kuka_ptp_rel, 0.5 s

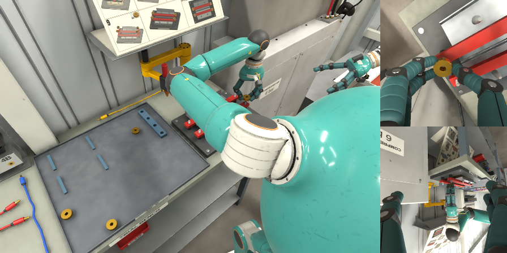R joints 13 59 27 119 110 -80 -138, 398 -284 152, 26 79 -56, -95 31 0, 126, tips 0 -75 146, 12 74 147, -12 74 147. L joints 95 35 -59 99 -100 100 160, 459 8 89, -2 -2 -100, 19 98 -2, 21, tips 0 20 145, 12 -18 147, -12 -18 146. Torso joints 413. Base. Camera -146 431 683, 64 -20 -74, -29 -96 0

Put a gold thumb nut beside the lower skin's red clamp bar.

R: PTP_REL {A1 0.03, A2 0.08, A3 0.15, A4 0.09, A5 0.09, A6 0.00, A7 0.11}
L: PTP_REL {A1 1.63, A2 -0.35, A3 -1.90, A4 -2.71, A5 3.39, A6 0.01, A7 -0.79}
L: GRIP(5.8)
